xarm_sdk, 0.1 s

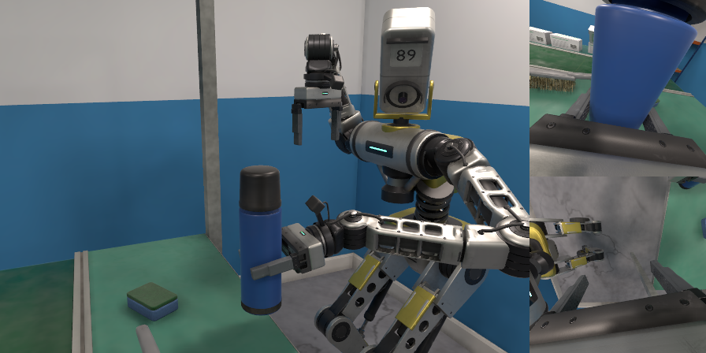R 338 51 322, 0 0 -100, 98 21 0, 110. L 601 275 141, 98 -9 -18, -9 -100 0, 73. Camera 854 935 476, -38 -89 -24, -92 39 -1
right.set_servo_cartesian([338.5, 50.7, 322.0, 179.9, -0.1, 102.1])
right.set_gripper_position(850)
left.set_servo_cartesian([600.5, 275.2, 141.0, 178.8, -79.6, -3.9])
left.set_gripper_position(560)

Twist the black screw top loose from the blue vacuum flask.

right.set_servo_cartesian([342.7, 47.7, 322.0, 179.9, -0.1, 101.1])
left.set_servo_cartesian([591.9, 262.1, 143.0, 181.4, -79.8, -5.0])
left.set_gripper_position(482)
